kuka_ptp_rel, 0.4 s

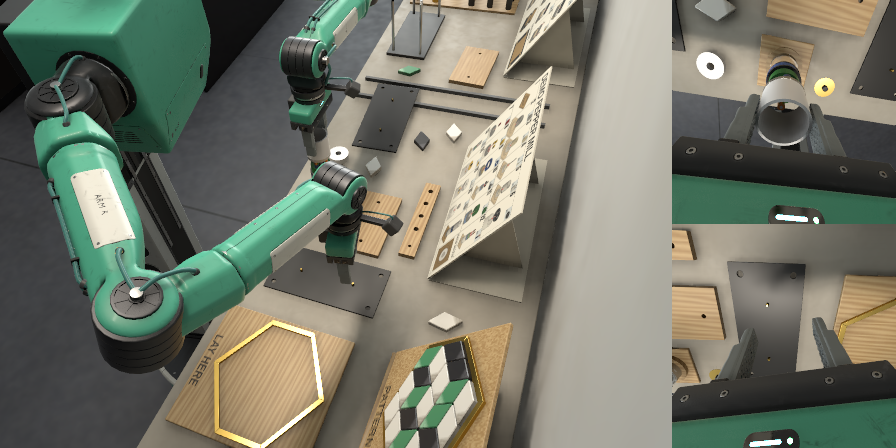R joints 83 55 -100 117 -101 78 -117, 498 -255 130, 0 0 -100, 0 -100 0, 60. L joints 75 22 -86 125 78 -96 89, 390 18 186, 0 0 -100, -20 -98 0, 51. Torso joints 773. Base. Camera 661 -842 975, -18 62 -77, 98 17 -10

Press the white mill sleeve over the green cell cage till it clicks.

L: PTP_REL {A1 -1.64, A2 0.11, A3 -1.60, A4 -0.53, A5 -2.54, A6 1.13, A7 -0.46}
L: GRIP(41.5)
